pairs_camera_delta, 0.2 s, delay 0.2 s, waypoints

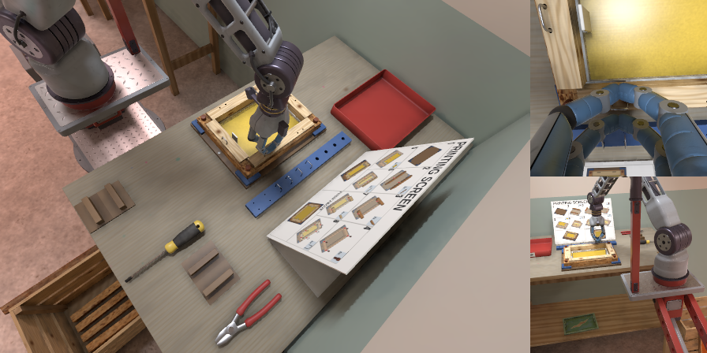R 1 -89 707, -10 42 90, 77 -54 34, 0, tips 18 -3 146, 18 5 147, -18 4 145, -18 -5 145. Base. Camera 1505, 10 -43 -90

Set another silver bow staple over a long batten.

position x=+4 y=+12 z=-13 rotation rx=-1.3 ry=+5.5 rz=+11.5 grip=+31 thumb thumb_x=+0 thumb_y=-21 thumb_z=+1 index index_x=+0 index_y=+19 index_z=+0 middle middle_x=+0 middle_y=+20 middle_z=+2 ring ring_x=+0 ring_y=-20 ring_z=+2 | base forward=+0 left=+0 turn_left=+0.0
